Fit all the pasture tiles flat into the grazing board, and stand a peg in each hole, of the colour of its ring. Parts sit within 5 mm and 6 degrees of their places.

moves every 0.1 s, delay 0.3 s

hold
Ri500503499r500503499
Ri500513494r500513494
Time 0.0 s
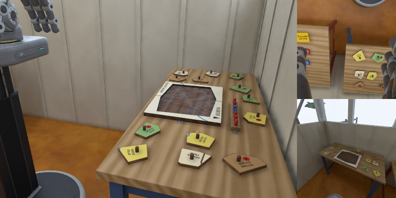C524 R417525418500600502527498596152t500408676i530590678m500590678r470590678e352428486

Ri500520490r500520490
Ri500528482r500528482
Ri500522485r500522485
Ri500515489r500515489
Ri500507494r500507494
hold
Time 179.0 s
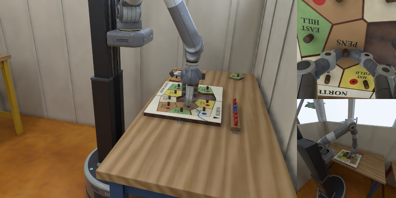C524 R550623525499600506518494598013t500480675i530594676m500517678r470596676e501469536

R500498500t500498500i500515490m500502500r500516489
R500497500t500494500i500512491m500507500r500511491
R500497500t500495500m500505500r500508493
R500498500i500507495
R500499500i500504497
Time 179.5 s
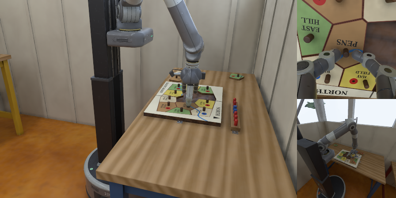C524 R550622525499600506518494598020t500477676i530615664m500521678r470617663e500468536

Rr500502498
hold
Ri500502498
R500492501
R502481502
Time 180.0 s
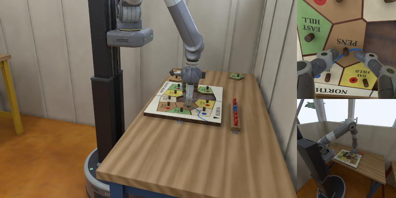C524 R550622525499600506518494598029t500473676i530623659m500525678r470624657e500468536

R509476511500505500500
R518478522500512501500
R525484528499516501500
R527492530500517500500
R524497530500518500500
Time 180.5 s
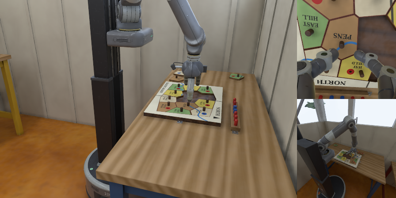C524 R553614528500600506524494597029t500472676i530623659m500525678r470625657e499463540

R521499527500518500500
R521500526500517500500
R521500526500517500500
R520500524500517500500
R521500523500517500500t500499500m500501500
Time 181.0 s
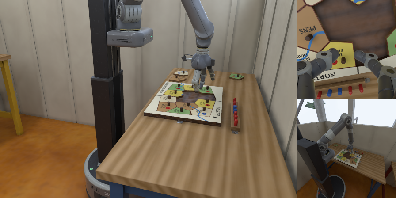C524 R567610544501600505556495583029t500472676i530623659m500525678r470625657e511458550

R521500523500517500500
R520499524500517500500
R519499523499517500500t500499500
R520500524499517500500t500499500m500501500
R519501523500517500500
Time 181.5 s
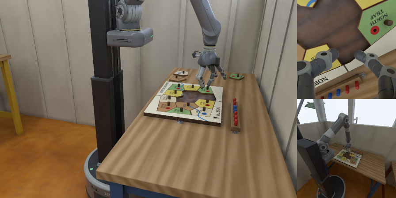C524 R579610558502600504580496560031t500472676i530623659m500526678r470625657e523457560

R518501523500517500500t500498500m500502500
R518501523500517500500m500501500
R519500523500517500500m500501500
R519500523500516500500m500501500
R518500523500517500500t500499500
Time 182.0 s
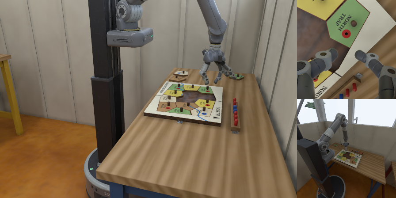C524 R590611570503600502596497529033t500470676i530623659m500528678r470625657e533457571

R518500523500517500500m500501500
R518500523499517499500t500499500m500501500
R517500523499517500500t500499500m500501500
R517500522500517500500t500498500m500502500
R518500521500517500500m500501500
